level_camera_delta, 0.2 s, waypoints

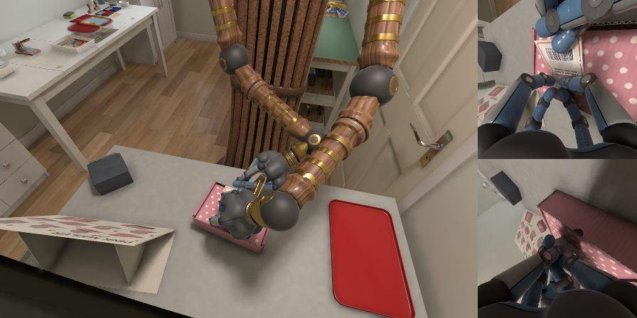R 22 637 425, -81 53 -26, 38 13 -91, 0, tips 0 11 173, -18 17 166, -20 -14 170, 4 -23 174. L -22 657 339, -43 82 38, 85 23 47, 18, tips 0 18 178, 20 0 179, 0 -20 179, -14 -1 176. Base. Camera 751, 3 75 66, 100 -3 0

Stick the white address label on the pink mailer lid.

R504497503500500500509t500467506i540486513m515536511r475517505 L500505502500500500505t500505503i500500500m500500501r485502507 B500500500
